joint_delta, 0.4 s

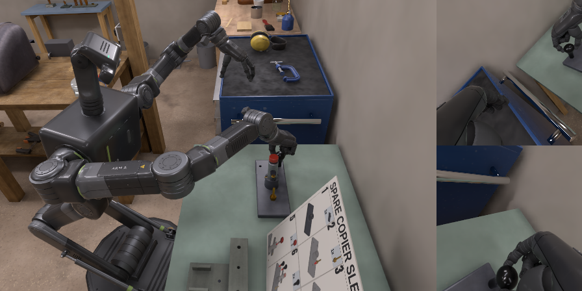R joints 105 -10 -90 51 -99 56 -159, 611 198 890, 0 2 -100, 73 69 1, 13, tips 10 28 124, 19 68 125, 6 45 69, -10 42 62, -22 40 57. L joints 27 93 25 114 94 -93 25, 393 430 1058, 0 0 -100, -100 0 0, 96, tips 15 12 123, 21 -106 124, 4 -106 125, -13 -107 122, -28 -104 102. Torso joints 175. Base. Camera 681 -625 1617, -26 72 -64, 95 30 -6

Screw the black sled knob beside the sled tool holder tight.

R501499500499501502501506t506495499i495505500m500500499r500500499l500500500 L500499500500500500500500 B500500500
